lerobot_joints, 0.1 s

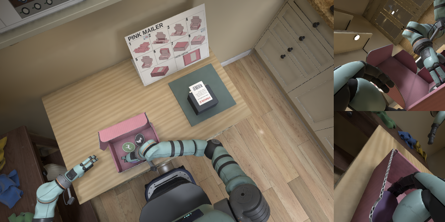R joints 41 16 -50 103 68 -85 22, 374 73 901, 0 0 -100, 31 95 0, 62, tips 13 5 104, 17 79 105, 4 81 105. L joints 18 69 -26 102 -46 54 78, 429 231 1009, 21 -63 -74, -23 71 -67, 40, tips 13 -13 105, 17 -65 105, 3 -65 105. Torso joints 311. Base. Camera 262 -54 1940, 24 -12 -96, -45 -89 0
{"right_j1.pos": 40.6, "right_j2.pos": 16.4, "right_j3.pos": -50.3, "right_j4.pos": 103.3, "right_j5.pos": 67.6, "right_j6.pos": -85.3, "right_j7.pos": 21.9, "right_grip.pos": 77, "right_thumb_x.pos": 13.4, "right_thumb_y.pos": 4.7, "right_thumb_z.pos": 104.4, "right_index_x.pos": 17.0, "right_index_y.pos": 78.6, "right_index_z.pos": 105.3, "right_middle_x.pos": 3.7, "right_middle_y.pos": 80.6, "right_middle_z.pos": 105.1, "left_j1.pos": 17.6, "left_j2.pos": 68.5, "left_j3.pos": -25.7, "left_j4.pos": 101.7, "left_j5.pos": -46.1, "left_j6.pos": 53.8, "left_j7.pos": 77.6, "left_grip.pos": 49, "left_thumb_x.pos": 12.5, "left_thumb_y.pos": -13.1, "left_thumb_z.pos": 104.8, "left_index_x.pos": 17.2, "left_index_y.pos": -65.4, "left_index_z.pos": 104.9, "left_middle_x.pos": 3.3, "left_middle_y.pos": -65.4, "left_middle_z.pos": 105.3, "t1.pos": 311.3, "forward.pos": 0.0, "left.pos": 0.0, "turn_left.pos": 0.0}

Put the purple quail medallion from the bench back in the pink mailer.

{"right_j1.pos": 40.5, "right_j2.pos": 16.3, "right_j3.pos": -50.3, "right_j4.pos": 103.1, "right_j5.pos": 67.4, "right_j6.pos": -85.0, "right_j7.pos": 21.6, "right_grip.pos": 59, "right_thumb_x.pos": 14.2, "right_thumb_y.pos": 25.2, "right_thumb_z.pos": 102.3, "right_index_x.pos": 15.7, "right_index_y.pos": 65.8, "right_index_z.pos": 105.6, "right_middle_x.pos": 4.4, "right_middle_y.pos": 72.3, "right_middle_z.pos": 105.0, "left_j1.pos": 17.6, "left_j2.pos": 68.5, "left_j3.pos": -25.7, "left_j4.pos": 101.7, "left_j5.pos": -46.1, "left_j6.pos": 53.8, "left_j7.pos": 77.6, "left_grip.pos": 49, "left_thumb_x.pos": 12.7, "left_thumb_y.pos": -13.1, "left_thumb_z.pos": 104.8, "left_index_x.pos": 17.2, "left_index_y.pos": -66.0, "left_index_z.pos": 105.3, "left_middle_x.pos": 2.4, "left_middle_y.pos": -65.8, "left_middle_z.pos": 105.6, "t1.pos": 311.3, "forward.pos": 0.0, "left.pos": 0.1, "turn_left.pos": 0.0}
